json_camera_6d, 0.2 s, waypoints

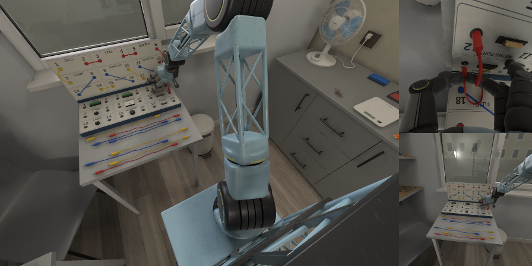R -217 -322 1026, -36 11 93, -82 43 -37, 4, tips 0 -16 159, 30 95 176, 0 11 161, -30 94 177. Base. Camera 692, 0 -60 -80
{"arm": {"position": [-0.217, -0.322, 1.026], "rotation": [0.438, 0.897, 0.063, -0.824, 0.428, -0.370], "gripper": 0.004, "thumb": [0.000, -0.016, 0.159], "index": [0.030, 0.095, 0.176], "middle": [0.000, 0.011, 0.161], "ring": [-0.030, 0.094, 0.177]}, "base": [0.000, 0.000, 0.000]}

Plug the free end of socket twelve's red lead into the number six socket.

{"arm": {"position": [-0.215, -0.318, 1.026], "rotation": [0.438, 0.897, 0.060, -0.824, 0.428, -0.371], "gripper": 0.000, "thumb": [0.000, -0.006, 0.152], "index": [0.030, 0.095, 0.176], "middle": [0.000, -0.006, 0.150], "ring": [-0.030, 0.095, 0.177]}, "base": [0.000, 0.000, 0.000]}
